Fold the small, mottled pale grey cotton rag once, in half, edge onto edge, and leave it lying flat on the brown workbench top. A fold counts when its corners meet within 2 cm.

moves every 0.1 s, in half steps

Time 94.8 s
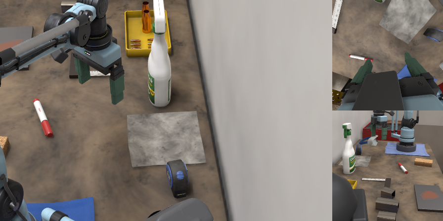C543 R461701475500600500576500435094

R500500500500500500484
R510504501500490500500
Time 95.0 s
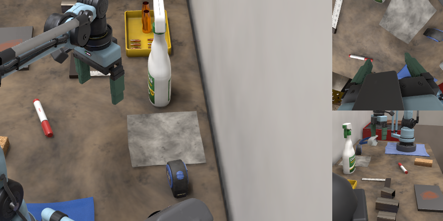C543 R461701475500600500576500435094

R526510501500476500468
R548520501500464500500
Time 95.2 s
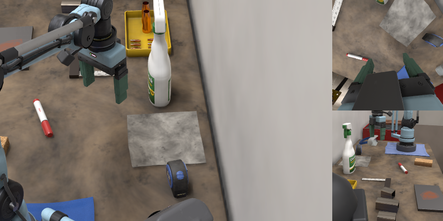C543 R464702475500600500582500443077

R562526502500462500461
R575534505500462500500
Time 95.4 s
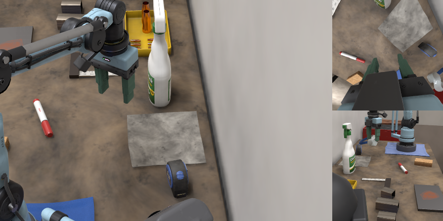C543 R469705475500600500587500452056

R583542504500462500474
R587550504500460500500
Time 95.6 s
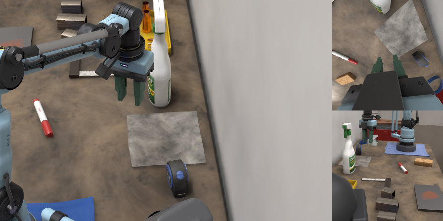C543 R479710476499600500594501467030

R585554504500460498500
R577556505500460498500
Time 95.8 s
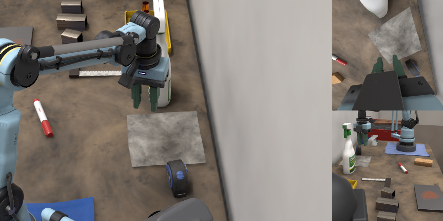C543 R488715476500600500598500480030

R567558504500462498500
R550554501500462500500
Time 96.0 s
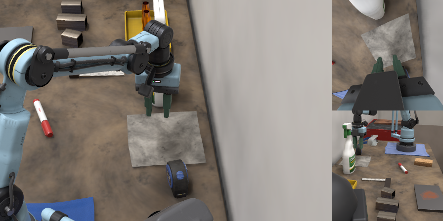C543 R494721477500600500600500493030

R536546500500462500500
R522530502500470500500
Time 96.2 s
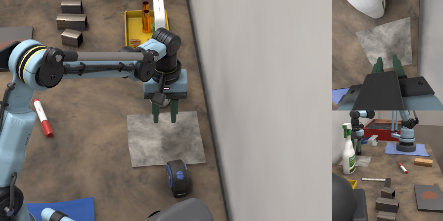C543 R497726477499600500600501506030

R510514501500484498500
hold
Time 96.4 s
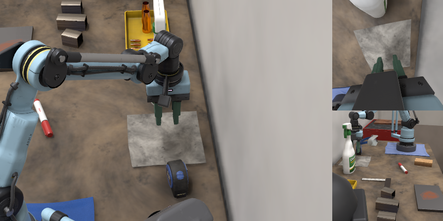C543 R498726477500600500599500510030

R500500500
hold
R500504500
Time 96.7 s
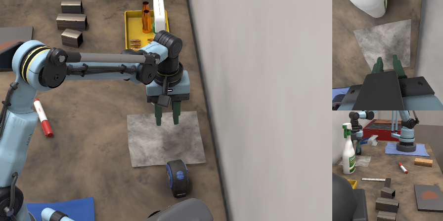C543 R498727477500600500599500510030

R500522500
R502542500
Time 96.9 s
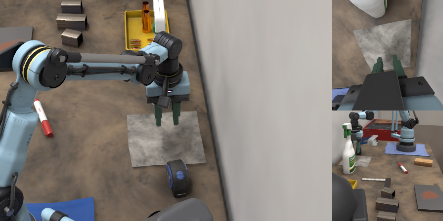C543 R498728477500600500599500510030

R502552500
R502550500
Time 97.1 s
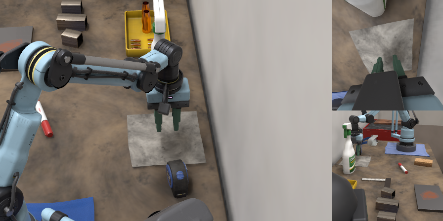C543 R498733477500600500599500510030

R502542500
R502532500
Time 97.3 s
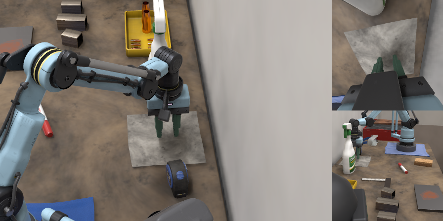C543 R498738477500600500599500510030

R500520500
R500514500
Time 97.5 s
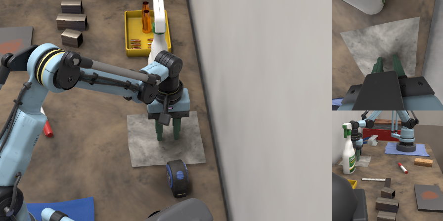C543 R499740477500600500599500510030

R500510502
R500508500
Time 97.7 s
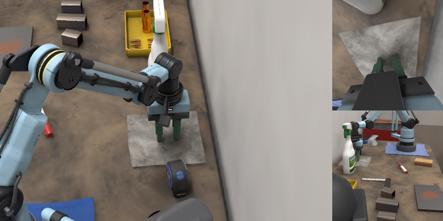C543 R499741477500600500599500510030

hold
hold
R500504500500500500490
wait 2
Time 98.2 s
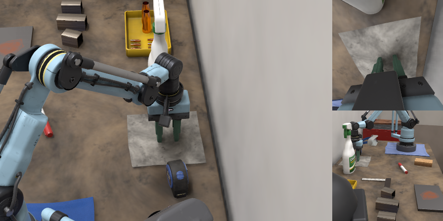C543 R499741477500600500599500510030

hold
hold
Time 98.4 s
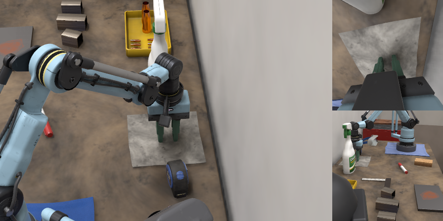C543 R498741477500600500599500510020

hold
R500504500500500500490
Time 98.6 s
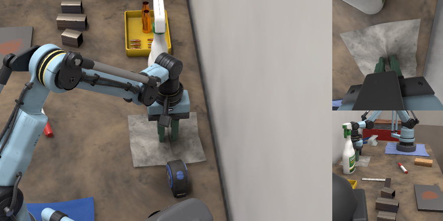C543 R498741477500600500599500510020

R500506500500500500490
R500508500500500500495
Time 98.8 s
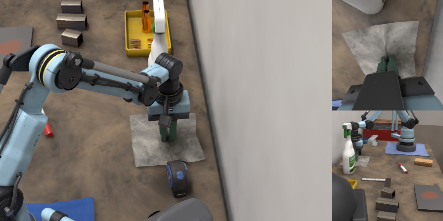C543 R499741477500600500599500510010

R500506500500500500495
R500504500500500500495
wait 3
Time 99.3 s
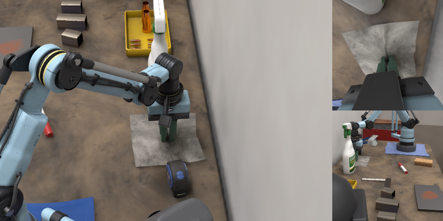C543 R499741477500600500599500510010

hold
hold
hold
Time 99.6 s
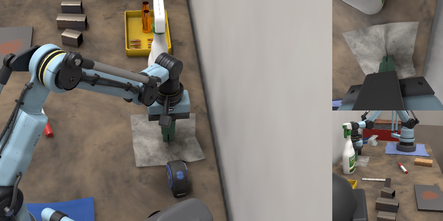C543 R499741477500600500599500510003

R486488499
R470472497
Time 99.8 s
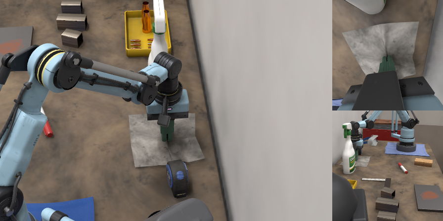C543 R498741477500600500599500510002

R445450495
R427436493
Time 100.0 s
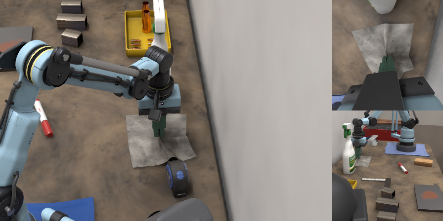C543 R491734476500600500599500510002

R415426490
R411428491
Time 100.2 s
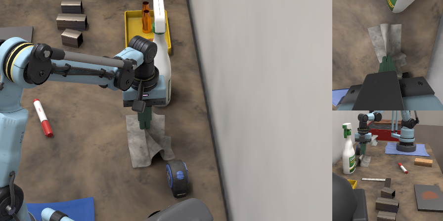C543 R485729475500600500600500510002

R401450490
R392480488
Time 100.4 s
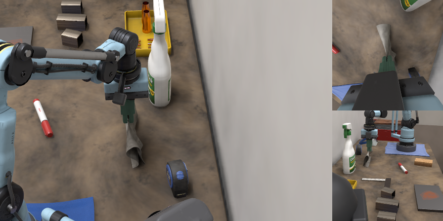C543 R472723474500600500599500510002

R392516488
R399544490
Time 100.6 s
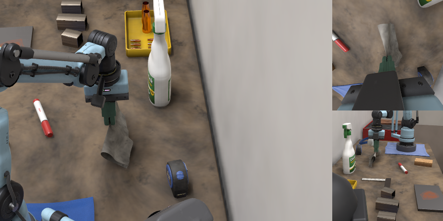C543 R462725473500600500599500510002

R411568491
R427576493
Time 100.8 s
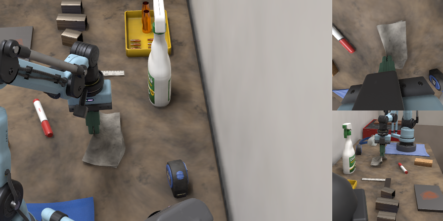C543 R453732472501600500599499510002

R453564496
R474546497
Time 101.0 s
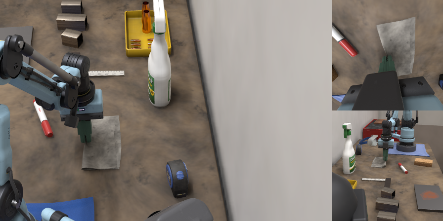C543 R449738472500600500599500510002

R490526499
hold
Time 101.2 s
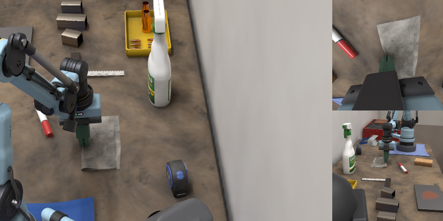C543 R448740472500600500599500510002

hold
hold
R498500498500500500524
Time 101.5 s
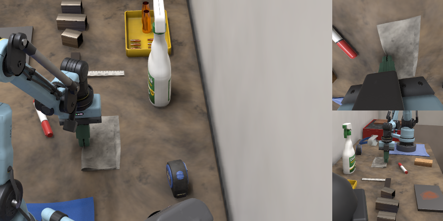C543 R448740472500600500599500510002

R496500498
R496498500
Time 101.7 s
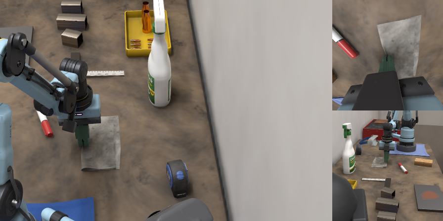C543 R448740471500600500600500510002

R496498500
R494494501
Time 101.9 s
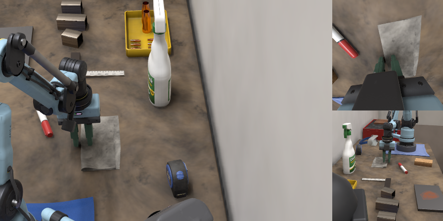C543 R448740472500600500600500510022

R494490499
R494478499
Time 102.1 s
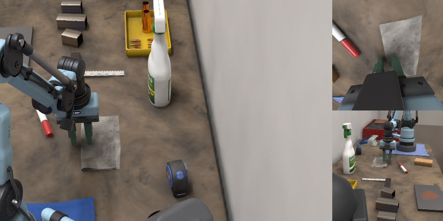C543 R447739471500600500599500510026

R496464498
R498442500
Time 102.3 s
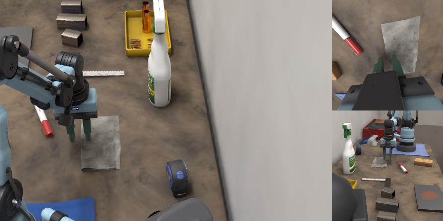C543 R446736471500600500599500510026

R500426500
R500418500
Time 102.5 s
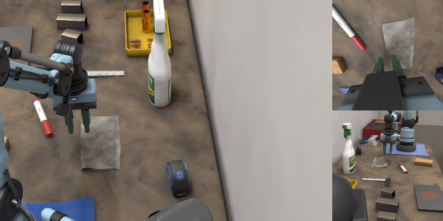C543 R446729471500600500599500510026

R500418500
R500426500
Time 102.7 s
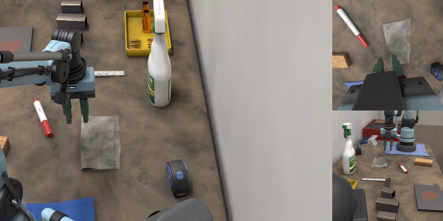C543 R446718471500600500599500510026

R500444500
R500468500
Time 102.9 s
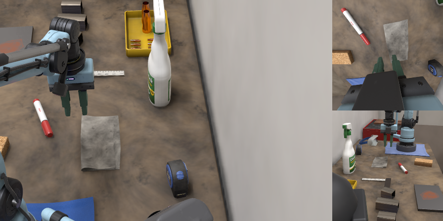C543 R446713471500600500599500510026

hold
R500498500
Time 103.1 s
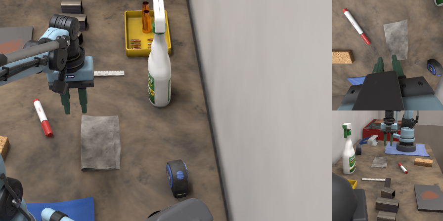C543 R446713471500600500599500510026

hold
hold
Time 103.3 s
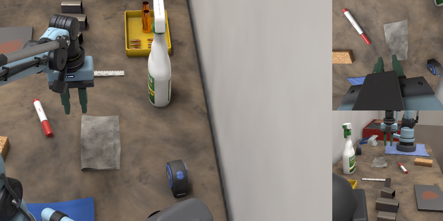C543 R446713471500600500599500510026

hold
hold
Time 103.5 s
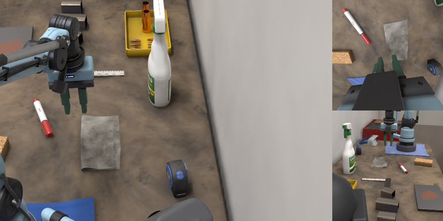C543 R446713471500600500599500510026

hold
hold
